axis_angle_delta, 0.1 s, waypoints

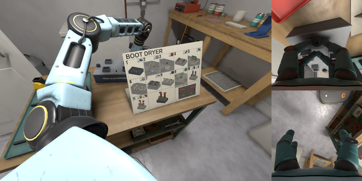R 381 -260 183, 0 0 -100, 0 100 0, 112, tips 19 -66 131, 19 66 131, -19 66 131, -19 -66 131. L 532 458 100, -14 22 -97, -85 -53 1, 21, tips 19 19 131, 19 -18 131, -19 -6 129, -19 4 129. Base. Head 42 48. Camera 111 53 471, 49 45 -75, 67 -74 0

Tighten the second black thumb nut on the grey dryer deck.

right position: 0.0 0.0 0.0; rotation: 0.06 -1.00 0.00 0.1
left position: 0.5 0.2 0.0; rotation: 0.00 -0.05 -1.00 13.5; gripper: 0.6; thumb: 0.0 -2.0 -0.8; index: 0.1 3.2 -1.7; middle: 0.0 2.5 -1.6; ring: 0.0 -2.5 -1.7
base: 0.1 0.0 0.0
head: -0.5 0.0
